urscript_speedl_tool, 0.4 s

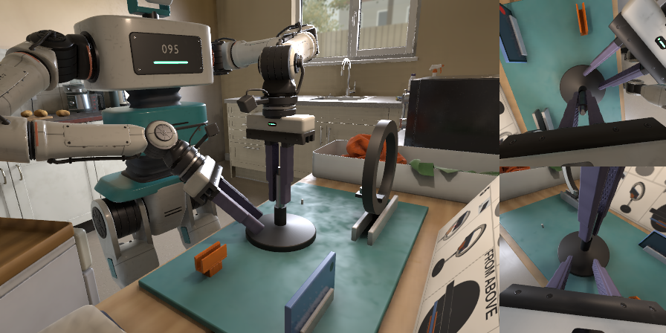R 2 297 592, 71 70 0, 1 0 -100, 50. L 53 242 590, 0 100 0, -79 0 62, 17. Base. Camera 1161, -1 29 96, 100 4 0

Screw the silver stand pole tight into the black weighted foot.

speedl(in_tool([0.000, 0.000, 0.000, 0.00, 0.00, 0.00]), a=5) # right
rq_move(155) # right
speedl(in_tool([0.001, -0.002, 0.000, 0.00, 0.00, 0.82]), a=5) # left
rq_move(255) # left
set_base([0.000, 0.000, 0.000])
